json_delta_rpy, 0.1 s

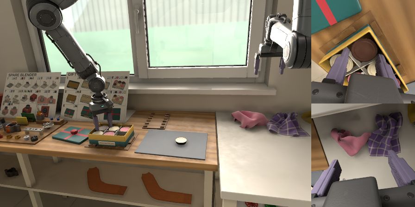R 361 -262 274, 17 0 -98, 0 -100 0, 94. L 142 483 64, 0 0 -100, 71 -71 0, 54. Base. Camera -700 4 488, 91 24 -33, 23 -97 -6

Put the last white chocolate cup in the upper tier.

{"left": {"position": {"x": 0.0, "y": 0.0, "z": 6.0}, "grip": 0.69}}
